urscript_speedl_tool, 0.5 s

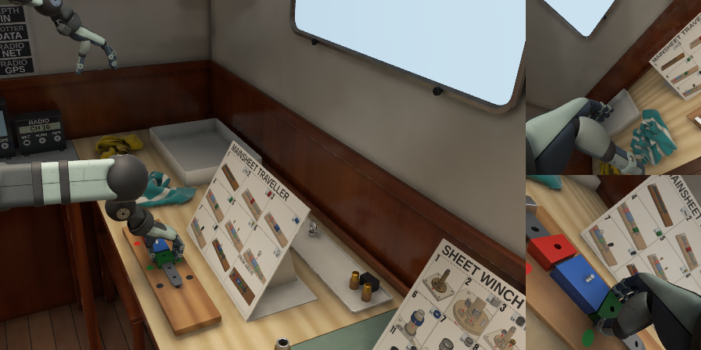R -232 791 1101, 0 100 0, 89 0 46, 38, tips 12 13 104, 18 63 105, 4 64 105, -10 64 102. L -431 380 1363, 0 100 0, -78 0 -62, 81, tips 13 10 103, 18 -89 104, 3 -89 105, -11 -90 102. Base. Camera 1660, 1 45 89, 100 -3 0

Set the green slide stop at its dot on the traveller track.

speedl(in_tool([-0.001, -0.001, -0.004, 0.00, 0.00, 0.00]), a=5) # right
rq_move(127) # right
set_thumb([-0.004, -0.059, 0.016]) # right
set_index([0.002, 0.036, 0.008]) # right
set_middle([0.000, 0.016, 0.003]) # right
set_ring([-0.001, 0.009, 0.001]) # right
speedl(in_tool([0.000, 0.000, 0.000, 0.00, 0.00, 0.00]), a=5) # left
rq_move(0) # left
set_thumb([0.000, 0.000, 0.000]) # left
set_index([0.000, 0.000, 0.000]) # left
set_middle([0.000, 0.000, 0.000]) # left
set_ring([0.000, 0.000, 0.000]) # left
set_base([0.000, 0.000, 0.000])
